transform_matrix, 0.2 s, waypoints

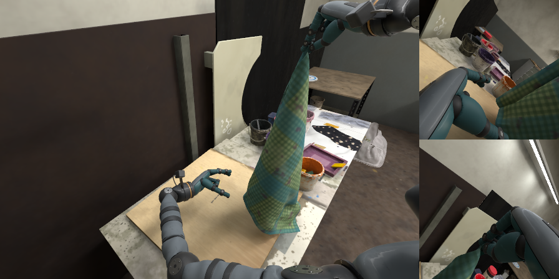R 467 89 693, 59 19 -79, 75 23 62, 0, tips 15 42 124, 24 47 125, 5 47 125, -10 43 56, -22 42 51. L 479 272 221, -17 -96 -21, -98 17 0, 95, tips 15 8 124, 24 -102 125, 6 -102 125, -10 -40 66, -21 -39 60. Camera -48 347 803, 81 -2 -58, -5 -100 -3
right matrix: -0.295 0.752 0.590 0.467 0.955 0.229 0.186 0.089 0.005 0.618 -0.786 0.693; gripper: 0.000; thumb: 0.015 0.042 0.124; index: 0.024 0.047 0.125; middle: 0.005 0.047 0.125; ring: -0.010 0.043 0.056; little: -0.022 0.042 0.051
left matrix: -0.035 -0.985 -0.170 0.479 -0.204 0.174 -0.963 0.272 0.978 0.001 -0.207 0.221; gripper: 0.095; thumb: 0.015 0.008 0.124; index: 0.024 -0.102 0.125; middle: 0.006 -0.102 0.125; ring: -0.010 -0.040 0.066; little: -0.021 -0.039 0.060

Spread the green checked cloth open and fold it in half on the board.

right matrix: -0.295 0.752 0.590 0.467 0.956 0.229 0.186 0.089 0.005 0.618 -0.786 0.693; thumb: 0.017 0.060 0.117; index: 0.021 0.039 0.121; middle: 0.005 0.040 0.121; little: -0.021 0.041 0.051
left matrix: -0.035 -0.985 -0.170 0.479 -0.204 0.174 -0.964 0.272 0.978 0.001 -0.207 0.221; thumb: 0.015 0.008 0.125; ring: -0.009 -0.040 0.067
